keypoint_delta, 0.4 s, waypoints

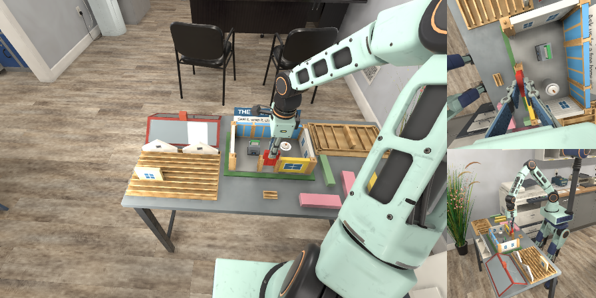R 174 597 470, 0 100 0, 7 0 100, 13. Base. Camera 729, 0 78 63, 100 0 0

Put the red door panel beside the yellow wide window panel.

R500528500501500513499500488 B500500500
